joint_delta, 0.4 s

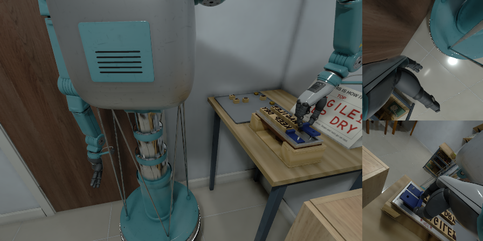R joints 69 119 -134 86 130 -64 -169, -83 -566 919, -5 -4 -100, -30 95 -3, 14, tips 15 25 124, 15 63 125, 7 44 63. L joints -9 4 -9 23 -6 -31 28, -74 279 542, -82 -3 -57, -54 -29 79, 96, tips 15 12 123, 21 -106 124, 4 -106 125. Torso joints 418. Base. Camera -648 -204 1268, 85 8 -52, 8 -100 -3

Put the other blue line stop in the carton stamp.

R506495494495505501502486t501513497i502486496m500500500 Lt500500500
